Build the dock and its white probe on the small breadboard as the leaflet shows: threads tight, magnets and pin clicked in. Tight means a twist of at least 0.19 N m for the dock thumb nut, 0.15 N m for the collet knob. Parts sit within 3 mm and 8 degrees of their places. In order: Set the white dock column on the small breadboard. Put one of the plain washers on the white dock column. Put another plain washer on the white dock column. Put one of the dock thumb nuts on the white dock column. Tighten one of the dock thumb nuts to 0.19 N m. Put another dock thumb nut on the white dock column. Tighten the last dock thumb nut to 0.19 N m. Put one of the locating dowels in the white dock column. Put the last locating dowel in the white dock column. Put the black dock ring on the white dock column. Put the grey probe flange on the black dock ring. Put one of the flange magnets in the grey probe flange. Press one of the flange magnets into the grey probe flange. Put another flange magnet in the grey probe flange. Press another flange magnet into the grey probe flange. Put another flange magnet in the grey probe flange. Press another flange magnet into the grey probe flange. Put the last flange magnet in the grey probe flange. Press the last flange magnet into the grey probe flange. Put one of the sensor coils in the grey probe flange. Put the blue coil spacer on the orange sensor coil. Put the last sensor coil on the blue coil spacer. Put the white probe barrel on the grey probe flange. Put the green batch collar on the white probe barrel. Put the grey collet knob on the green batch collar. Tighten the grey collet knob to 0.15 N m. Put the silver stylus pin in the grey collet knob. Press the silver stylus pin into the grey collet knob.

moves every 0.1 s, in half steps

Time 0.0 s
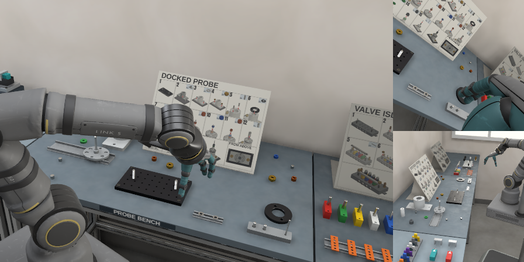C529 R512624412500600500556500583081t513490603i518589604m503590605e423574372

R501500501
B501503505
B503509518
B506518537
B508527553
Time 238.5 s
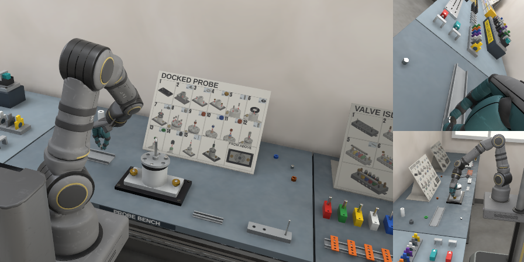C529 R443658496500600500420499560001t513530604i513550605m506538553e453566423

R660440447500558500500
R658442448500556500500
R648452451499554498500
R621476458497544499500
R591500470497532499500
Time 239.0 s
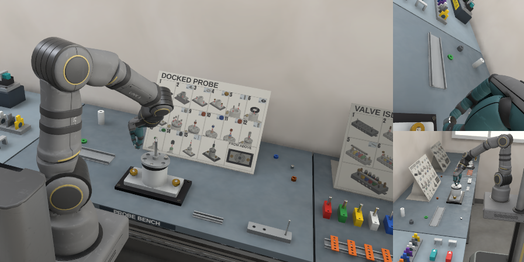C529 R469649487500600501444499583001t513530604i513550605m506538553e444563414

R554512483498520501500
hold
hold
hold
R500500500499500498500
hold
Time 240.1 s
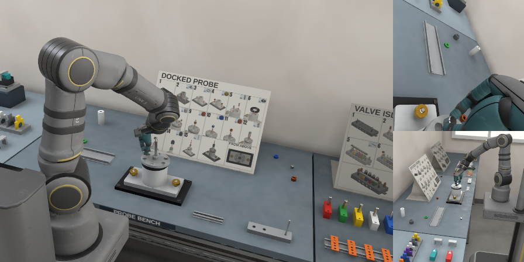C529 R476653485500600500451500587001t513530604i513550605m506538553e447564415

R503520501
hold
hold
hold
hold
R500508500
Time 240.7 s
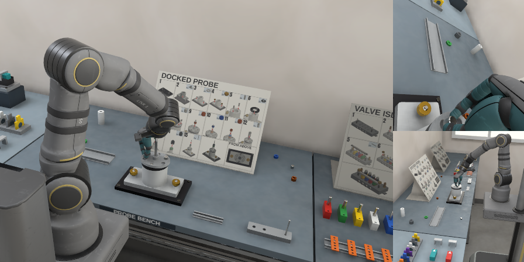C529 R476655485500600500451500587001t513530604i513550605m506538553e449564416

R500514500
hold
hold
hold
hold
Rt501504499i501496499
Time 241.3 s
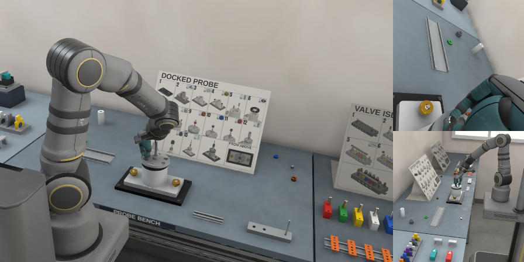C529 R476657485500600500451500587001t513530604i513550605m506538553e450564416

Rt501500500i500499500
Rt500499500i500501500
Rt500499500i500502500
Rt500498500i500503500
Rt500498500i500503500
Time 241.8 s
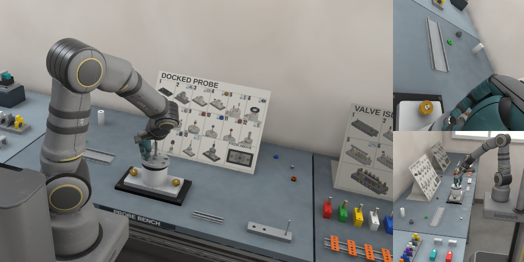C529 R476657485500600500451500587004t513528604i513552605m506538553e450564416

Rt500498500
Rt500498500i500502500
hold
Rt500498500
R503494501
R503480501
R504472498t500499500m500500501
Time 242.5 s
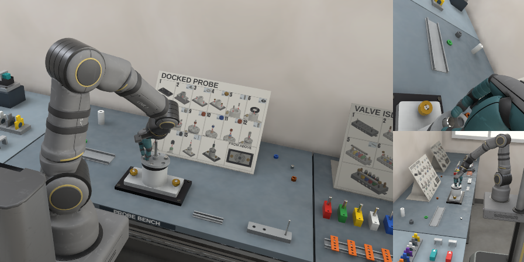C529 R476656485500600500451500587008t512525604i513554605m506538553e450564416

R506476490t500499500m500499505
R509486484m500500505
R512496480i499501501m500500505
R511502483t500499501
R508508489
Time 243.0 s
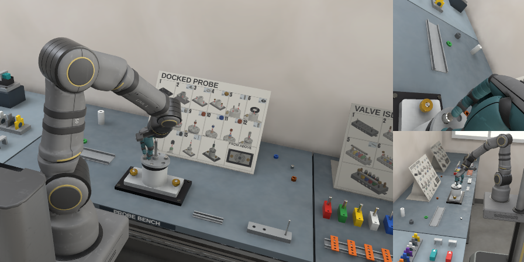C529 R478654482500600500451500587010t512524604i513556606m506537559e447563415

R504512495t500499500m499500502
R503516501
R501514502
Rm500500501
Rm500500501
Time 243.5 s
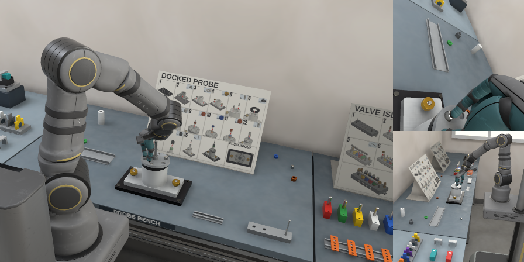C529 R478655481500600500451500587010t512523604i513555605m505537561e448564415

Ri500501500m500500501
R502510499m500500501
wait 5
Ri500501500
R500504500i500501501
R500484500
R490460498i500501501e470496482
R457436500
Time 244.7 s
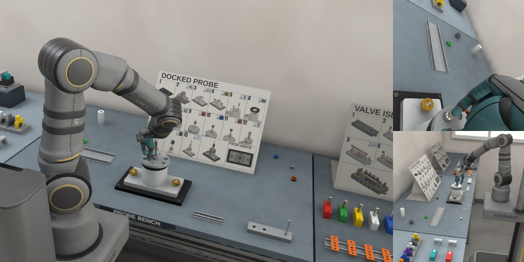C529 R478652481500600500451500587011t512523604i513556606m505537562e447563414

R419420500
R384418498i500499499
R367420496
R364426495
R371434496
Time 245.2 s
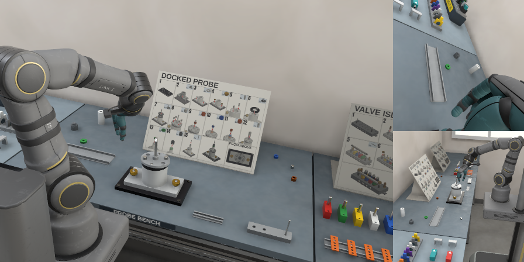C529 R455637481501600500451501587010t512523604i513555605m505537562e428565401

R392452496
R416470499
R450486499
R476496502
hold
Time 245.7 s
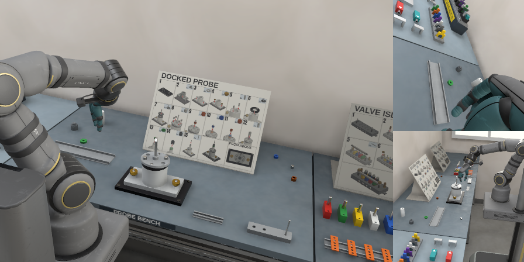C529 R442632480500600500451501587010t512523604i513555605m505537562e420569393

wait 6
R502500504
hold
hold
hold
hold
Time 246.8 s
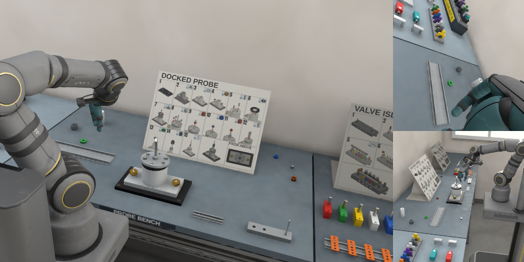C529 R442632481500600500451500587010t512523604i513555605m505537562e420569393

B501497500
B503488500
B506475500
B508463499
B511452499
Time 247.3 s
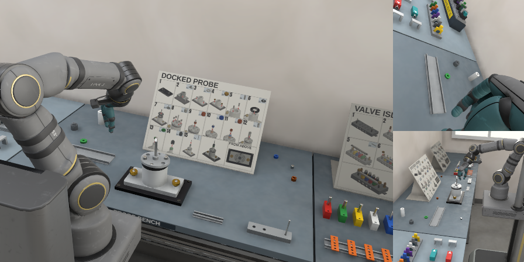C529 R453632480500600500451500587010t512523604i513555605m505537562e429569393

B513443499
B515436499
B515433498
B515431499
B515433499
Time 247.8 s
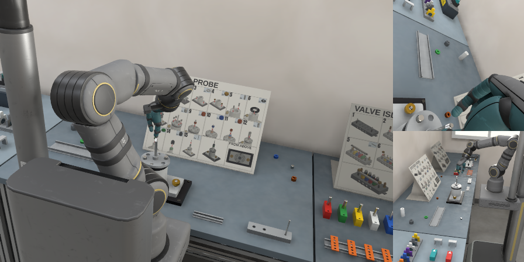C529 R486632479500600500451500587010t512523604i513555605m505537562e460569391

B515436499
B513443499
B511451499
B509462499
B506474499
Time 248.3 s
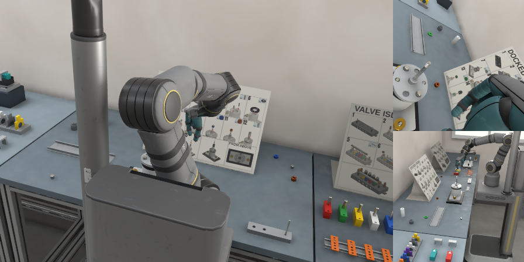C529 R511632478500600500452500588010t512523604i513555605m505537562e488569390

B503487500
hold
hold
hold
hold
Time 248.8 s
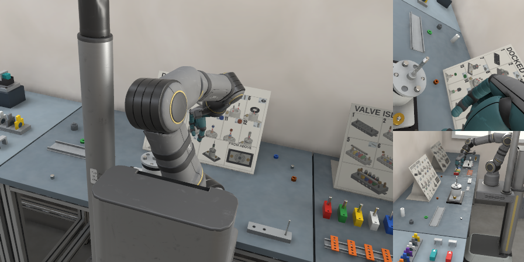C529 R513632478500600500452500588010t512523604i513555605m505537562e491569390

R503480501t501498500i500502500
R503460501
R503442501t500498500
R501440502
R501456502
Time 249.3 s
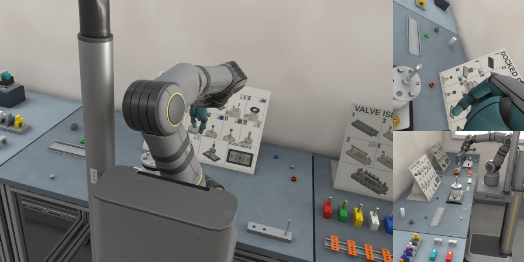C529 R514624478500600500452500588013t513521604i513557605m505537562e490569389

hold
hold
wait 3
R501500502498500501500
R497500504496502502500
R491502505490502503500e518492504
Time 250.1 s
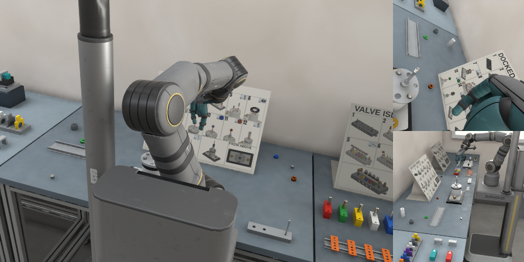C529 R513622478500600499452501588014t513521604i513557605m505537562e490569389

R482504510487504505500e532488505
R475506513481506506500e548482508
R469510519476508506500e557480517
R461512525472510504500e564478526
R452518533469512501500e569478540
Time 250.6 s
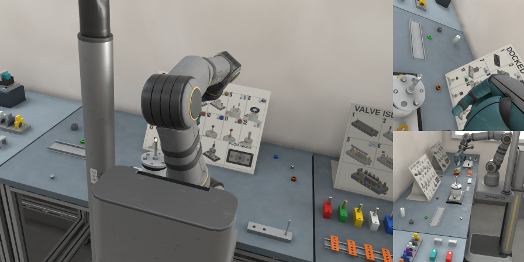C529 R508623480496599486455511589014t513521604i513557605m505537562e499566391

R443524542469516497500e568480554
R431530549471518493500e563484570
R417538557474522489500e552488583
R400546563478522485500e536494596
R383556566485524481500
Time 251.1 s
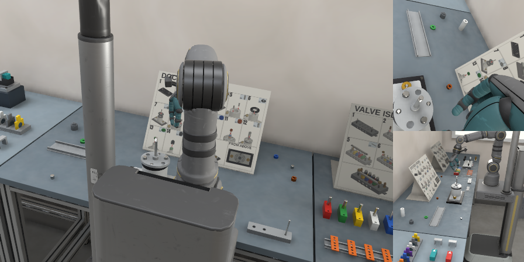C529 R497628487497595468465529589014t513521604i513557605m505537562e511563405

R364564565493524479500
R345570559502522478500e467518607
R328574548510520481500e444526599
R312576536519516485500e421534584
R303578518526514488500e404540566
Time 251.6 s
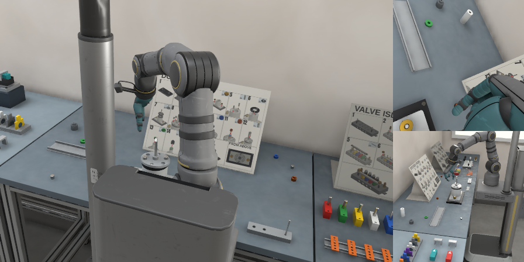C529 R470641499506593464483536592014t513521604i513557605m505537562e505567426

R298576501531510494500
R298574480533504498500
R304570466534500504500
R317564452532496508500
R334556442529494512500
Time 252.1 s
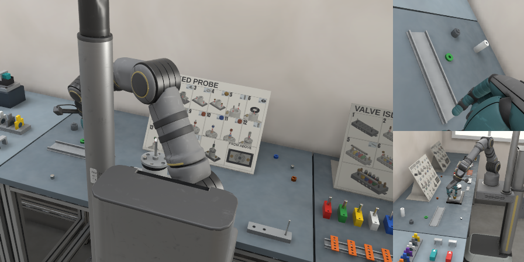C529 R427657498508598485489516598014t513521604i513557605m505537562e485576433

R356548437526494513500
R381540440521494514500
R408530448516494512500
R436520462510494510500
R464512476
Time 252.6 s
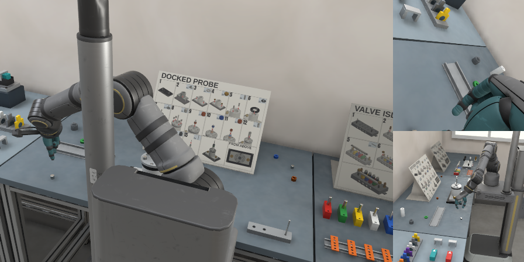C529 R404665488502600499484502599014t513521604i513557605m505537562e472583429

hold
hold
hold
hold
R503514501
R501528502
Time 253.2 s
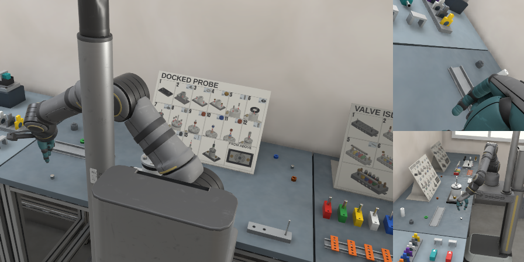C529 R401667487500600500483500599014t513521604i513557605m505537562e471584428

R501540502
R501542502503500501500
R503530501
hold
R503506501
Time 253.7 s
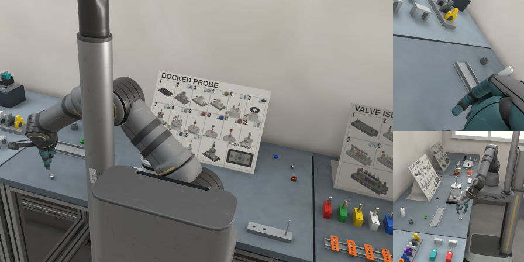C529 R401673487500600501483499599014t513521604i513557605m505537562e468586428

hold
hold
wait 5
R503496501
hold
hold
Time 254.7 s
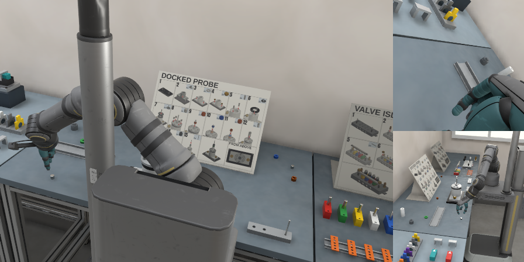C529 R401673487500600501483499599014t513521604i513557605m505537562e468586428

hold
R502500499
hold
R504508500
R509522500498500501500
R511538499
R512550498
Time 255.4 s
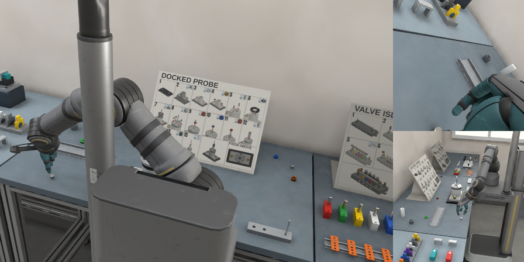C529 R402677486500600500483500599014t513521604i513557605m505537562e468587428

R509550500
R507542501
R504530500
hold
hold
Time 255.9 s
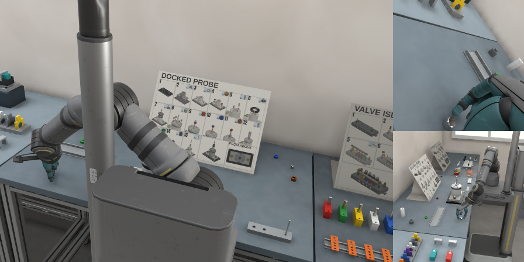C529 R403684486500600500483500599014t513521604i513557605m505537562e465590428

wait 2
Rt500503500i500499500
Rt500505500i500497500
R501498502
Rt500504500i500497500
Rt500503500i500497500
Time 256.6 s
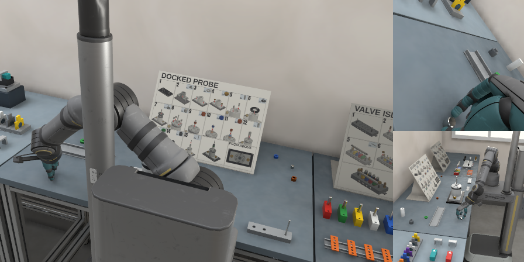C529 R403684486500600500483500599008t513526604i513554605m505537562e465590428

Rt500503500i500497500
Ri500497500
Ri500499500
Rt500506498i500495498m500500498
Rt500499500i500501500m500500501
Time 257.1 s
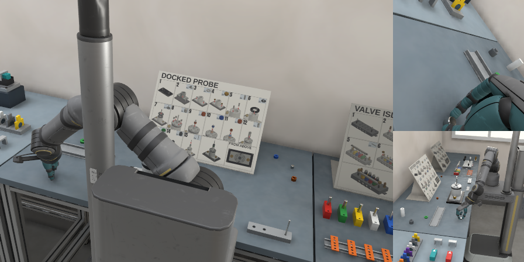C529 R403684486500600500483500599003t513529604i513551605m505537562e465590428

Rt500503499i500497499m500499500
Rt501507498i501493498m500500498
Rt501508498i501492498m500500497
Rm500500497
Rm500500497
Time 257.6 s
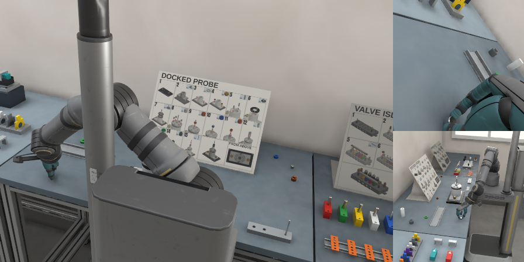C529 R403684486500600500483500599001t513530604i513550605m505537560e465590428

Ri501493498
Rt500508498m500500497
hold
hold
Rt501508498i501492498m500500498
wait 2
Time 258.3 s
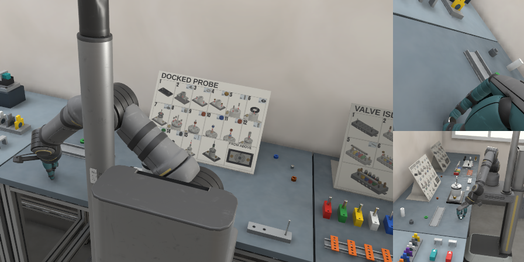C529 R403684486500600500483500599001t512530604i513550605m505537555e465590428

Rt501506498i501494498m500501498
R503496501t501503499i501497499m500501499
R504474500t501502499i501498499m500500501
R512446500499504498500t501501499i500499499m500499503
R545420498500516500500t501503499i500498499m500499503
R585408497499532498500t500506498i500494498
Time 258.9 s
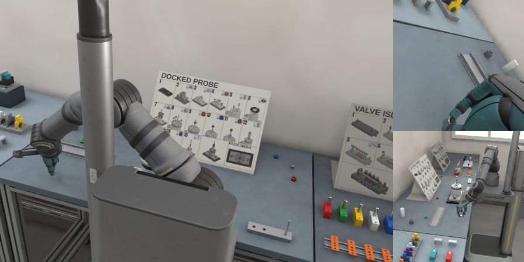C529 R403679486500600500484500599002t513529604i513551605m505537555e468587428

R620404494500546500500t500508498i501492498m500500499
R642406493500556500500
R653410492500562500500t501508498m500500498
R660412493499564498500i501492497m500501498
R662412492497564499500
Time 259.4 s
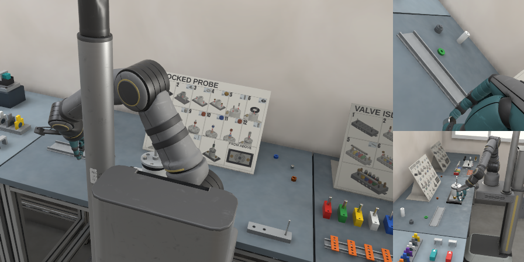C529 R429660485499600501520500598001t513530604i513550605m505537554e483572420

R662412492497564499500
R660412493499564498500
R662414492498564496500
R659414491498564496500
R661416490499564498500
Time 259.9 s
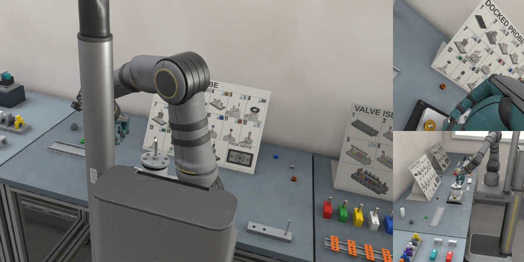C529 R460643483499600500558500582001t513530604i513550605m505538553e502564413

R663428491499566498500
R659454491499564498500
R629512494499552498500
R588570495499536498500
R549600498
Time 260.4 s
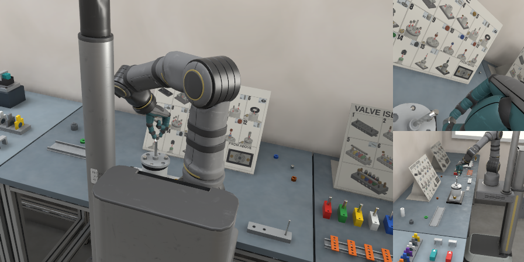C529 R487638481499600500584500555001t513530604i513550605m505538553e514563408

R522596499
R509564500
R504534500
hold
hold
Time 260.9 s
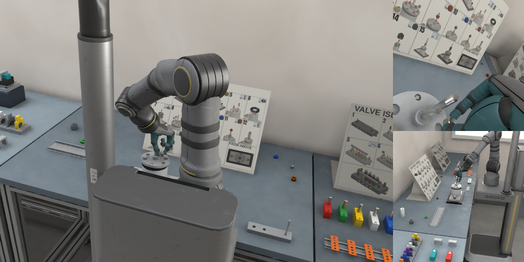C529 R489651481500600500586500552001t513530604i513550605m505538553e509563411

hold
hold
R504510500
R507520501
R509530500
R509532500
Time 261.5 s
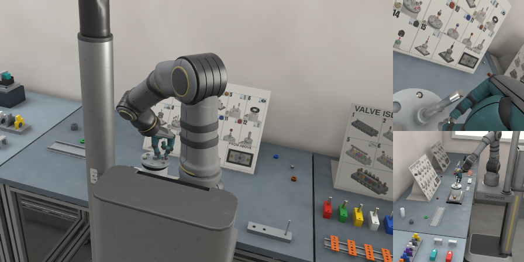C529 R490654481500600500586500552001t513530604i513550605m505538553e509563412

R508528498
R504522500
R504514500
R503508501
hold
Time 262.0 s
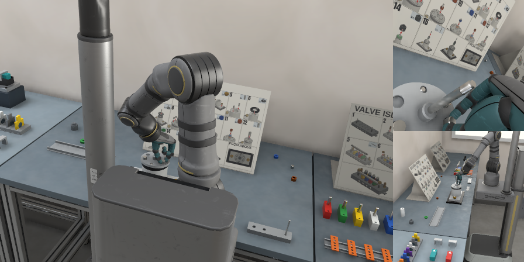C529 R491657480500600500586500552001t513530604i513550605m505538553e507564413

hold
Rt501507498i501494498
Rt500502499i500498499
R503500501502500499500t500499500i500501500
Rt500498500i500501500
Rt500498500i500502500
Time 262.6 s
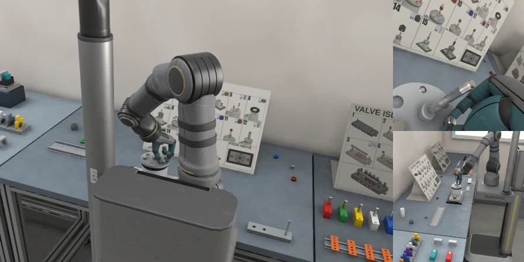C529 R491657481500600501586499552003t513529604i513551605m505538553e507564413

Rt500497500i500502500
Rt500496500i500503500
Ri500501500
Rt500497500
Rt500497500
R501498502
R501486502
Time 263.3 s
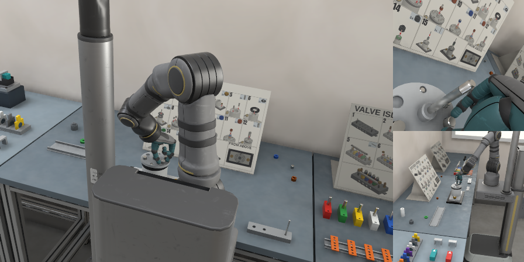C529 R491657481500600501586499552009t513524604i513553605m505538553e507564413

R503476501t500500501
R509474504t500500501i500501500m500499504
R516480509m500500504
R521490514m500500503
R524498514i499501501m500498504
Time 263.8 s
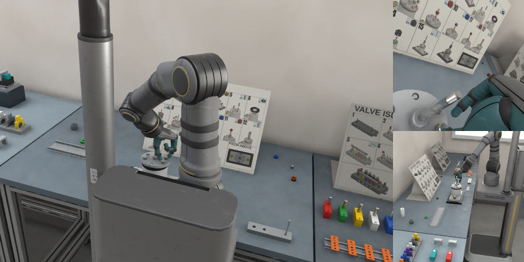C529 R492654481500600501586499552010t513523605i513555605m505537557e509563412

R517506511m500498504
R513510507
R505514502
R503516501m500501501
hold
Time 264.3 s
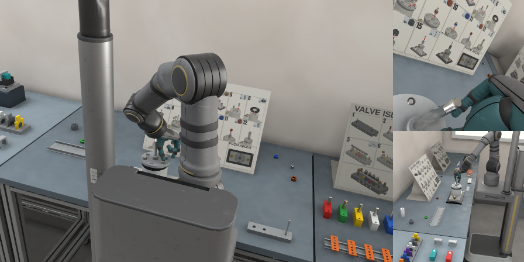C529 R494655483500600501586499552009t513523605i512556606m506535561e509563413

Rt500499500m500501501
Rm500501501
hold
hold
R503486501t500496500i500502500
R506462503
